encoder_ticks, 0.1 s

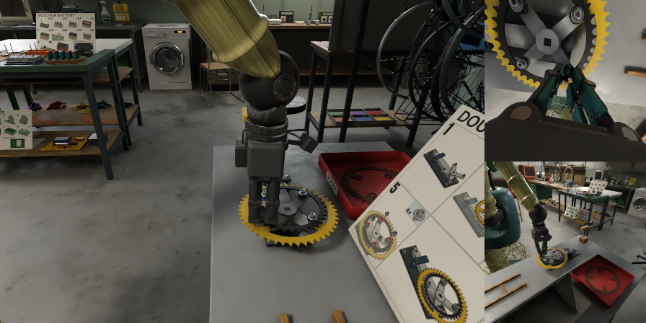R joints 170 11 -33 127 -5 -39 -149, 475 -508 966, 0 0 -100, -88 -47 0, 17. Torso joints 507. Base. Camera 75 -714 1312, 74 47 -48, 53 -85 0
3978,2169,1673,3489,1992,1605,357,17,507,0,0,2048

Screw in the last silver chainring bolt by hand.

3947,2127,1653,3485,2082,1604,480,7,507,0,0,2048
